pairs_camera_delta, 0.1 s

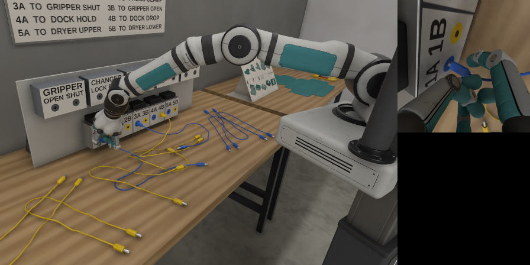R -362 28 1053, -44 63 64, 16 76 -63, 35, tips 0 29 98, 20 -7 146, 16 22 108, -12 17 147, 14 5 119. Base. Camera 593, 9 -89 -45

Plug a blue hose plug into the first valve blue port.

position x=+8 y=+5 z=-5 rotation rx=+0.9 ry=-1.4 rz=+0.7 grip=-1 thumb thumb_x=+0 thumb_y=-1 thumb_z=+2 index index_x=+0 index_y=+0 index_z=+1 middle middle_x=+0 middle_y=+0 middle_z=+0 ring ring_x=+0 ring_y=+0 ring_z=+0 little little_x=+1 little_y=+1 little_z=-2 | base forward=+0 left=+0 turn_left=+0.0
